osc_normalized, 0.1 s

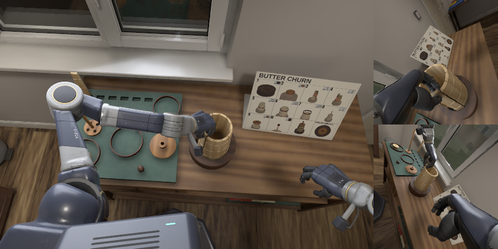R 404 -340 352, 0 0 -100, 57 82 0, 32, tips 15 23 124, 24 70 126, 6 70 125, -10 40 66, -22 38 59. L 476 35 257, 1 -3 -100, -82 58 -3, 5, tips 16 -37 124, 24 -57 125, 7 -57 125, -10 -43 56, -22 -42 51. Base. Camera 123 -34 1195, 36 14 -92, 38 -93 0

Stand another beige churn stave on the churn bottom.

[0.000, 0.000, 0.000, 0.000, 0.000, 0.000, 0.34, 0.000, 0.000, 0.000, 0.000, 0.000, 0.000, 0.000, 0.000, 0.000, 0.000, 0.000, 0.000, 0.000, 0.000, 0.000, -0.005, -0.005, -0.013, 0.002, 0.000, 0.039, 1.00, 0.000, 0.000, 0.000, 0.000, 0.000, 0.000, 0.000, 0.000, 0.000, 0.000, 0.000, 0.000, 0.000, 0.000, 0.000, 0.000, 0.000, 0.000]
